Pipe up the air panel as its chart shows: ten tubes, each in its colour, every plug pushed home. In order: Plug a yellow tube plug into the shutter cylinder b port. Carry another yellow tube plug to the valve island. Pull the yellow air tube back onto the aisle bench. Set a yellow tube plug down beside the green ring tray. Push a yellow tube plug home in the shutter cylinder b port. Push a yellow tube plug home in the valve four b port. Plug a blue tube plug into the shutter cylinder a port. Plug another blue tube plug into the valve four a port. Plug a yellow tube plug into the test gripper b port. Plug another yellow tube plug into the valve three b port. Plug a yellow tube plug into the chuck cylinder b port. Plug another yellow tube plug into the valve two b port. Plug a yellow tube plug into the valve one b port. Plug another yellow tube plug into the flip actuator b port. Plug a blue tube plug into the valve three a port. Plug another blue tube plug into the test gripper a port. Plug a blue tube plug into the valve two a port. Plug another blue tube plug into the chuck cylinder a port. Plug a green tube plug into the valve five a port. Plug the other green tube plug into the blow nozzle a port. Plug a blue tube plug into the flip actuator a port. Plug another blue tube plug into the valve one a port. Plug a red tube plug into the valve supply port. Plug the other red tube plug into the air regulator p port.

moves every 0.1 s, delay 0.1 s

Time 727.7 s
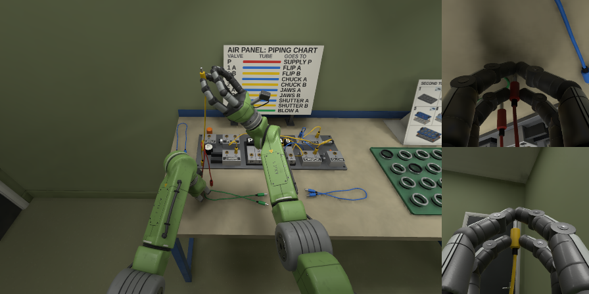C546 R496568378435425508521492598000t518494647i518506648m482511647r482488646e546624294 L476681362509596527422489562000t518506646i518494646m482488647r482512647e458637272 E500546

R510490500 L499498500497506499500
R510490500500500501500 L500498500497506500500
R510490500 L500498501496505500500
R510490500 L500498501496505500500
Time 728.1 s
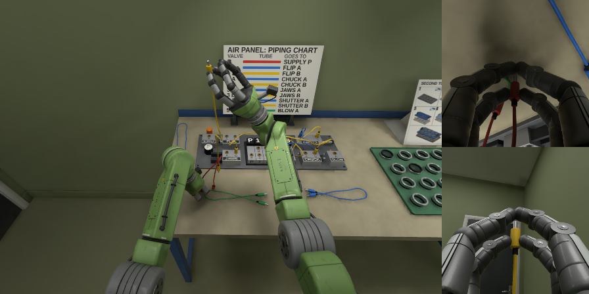C546 R500564378436423508521492598000t518494647i518506648m482511647r482488646e547624294 L476681363512597522428493569000t518506646i518494646m482488647r482512647e458635275 E500546

R510490499501500501500 L500498500497505500500
R509490499 L500499500498504500500
R508491499500500501500 L499499500498503500500
R506492499 L499499500498502500500
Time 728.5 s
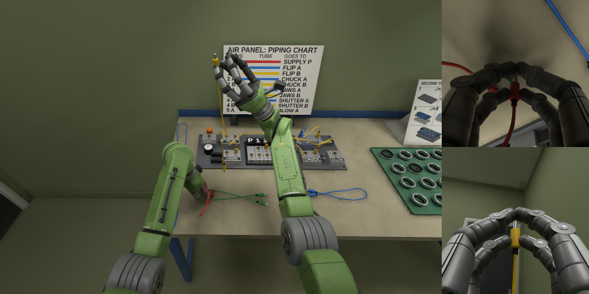C546 R505560378437423507521492597000t518494647i518506648m482511647r482488646e548622295 L476681364513598517432496574000t518506646i518494646m482488647r482511647e458633278 E500546

R504494499 L500499499499502500500
R502496499
hold
hold
